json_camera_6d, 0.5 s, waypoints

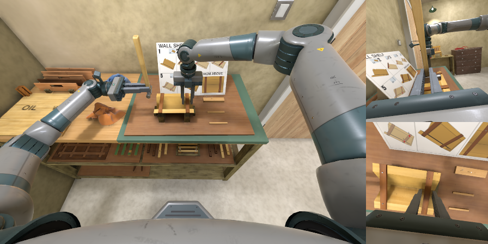R 23 -111 717, 1 62 79, 100 -1 0, 34. L -171 -166 644, 100 -4 3, 5 79 -61, 15. Base. Head 0 52. Camera 598, 0 -61 -79
{"right": {"position": [0.023, -0.111, 0.717], "rotation": [-0.007, -0.788, 0.616, 1.000, -0.009, 0.000], "gripper": 0.034}, "left": {"position": [-0.171, -0.166, 0.644], "rotation": [0.003, -0.614, -0.789, 0.048, 0.788, -0.614], "gripper": 0.015}, "base": [0.000, 0.000, 0.000], "head": [-0.001, 0.908]}

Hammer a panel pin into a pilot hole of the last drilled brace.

{"right": {"position": [0.083, -0.149, 0.705], "rotation": [-0.007, -0.897, 0.442, 1.000, -0.006, 0.004], "gripper": 0.024}, "left": {"position": [-0.171, -0.166, 0.643], "rotation": [0.002, -0.614, -0.789, 0.049, 0.788, -0.613], "gripper": 0.000}, "base": [0.000, 0.000, 0.000], "head": [-0.001, 0.908]}
